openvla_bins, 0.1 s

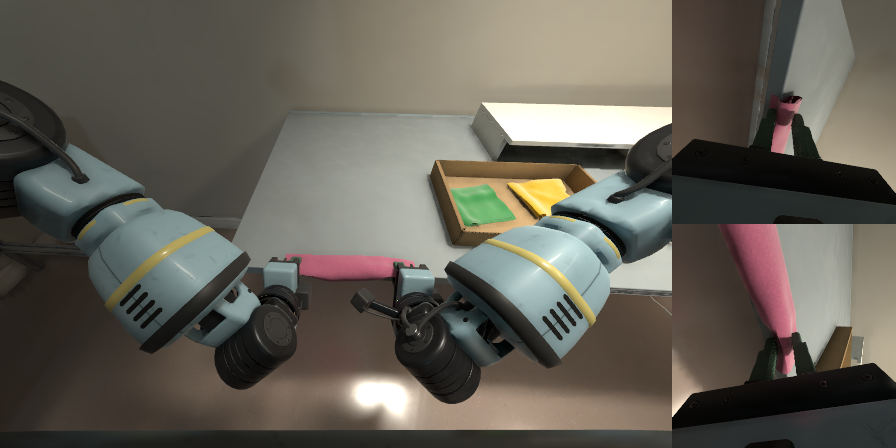R 125 100 477, 5 -25 97, 3 -97 -25, 23. L -82 91 483, 5 -25 97, 3 -97 -25, 24. Base. Head 0 49. Camera 438, 0 -66 -75

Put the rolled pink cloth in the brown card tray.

128 129 128 128 128 128 30 128 129 128 128 128 128 34 128 128 128 128 128
